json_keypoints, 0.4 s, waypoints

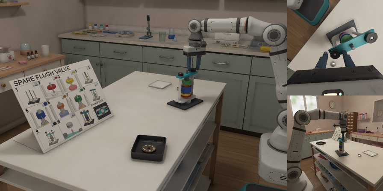R 554 -61 188, 0 1 -100, 71 71 1, 45. Base. Camera 261 1426 597, 34 -87 -35, -93 -36 0
{"arm": {"points": [554.1, -61.7, 307.5, 531.3, -83.9, 187.4, 577.1, -38.0, 187.7]}, "base": [0.0, 0.0, 0.000]}

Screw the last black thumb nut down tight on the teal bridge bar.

{"arm": {"points": [554.6, -61.3, 307.6, 545.4, -92.0, 187.5, 562.8, -29.6, 187.7]}, "base": [0.4, 0.0, -0.001]}
